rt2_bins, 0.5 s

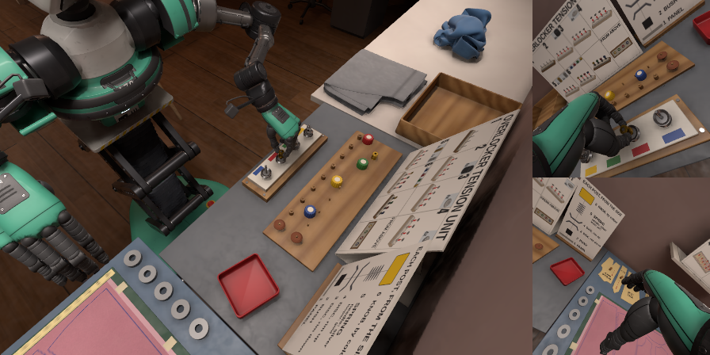R 451 -281 1122, 0 0 -100, 100 0 0, 96, tips 15 -12 123, 21 106 124, 4 106 125, -13 107 122, -28 104 102. L 459 199 882, 1 0 -100, -100 -8 -1, 3, tips 16 -33 124, 16 -59 126, 7 -45 63, -10 -43 56, -22 -41 51. Base. Camera 793 -237 1525, -39 43 -81, 76 65 -3

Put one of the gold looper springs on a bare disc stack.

0 128 128 128 128 128 128 0 128 128 128 128 128 128 128 128 128 128 128 128 128 128 128 128 128 122 128 128 128 255 128 128 128 128 128 128 128 128 128 128 128 128 128 128 128 128 128 128
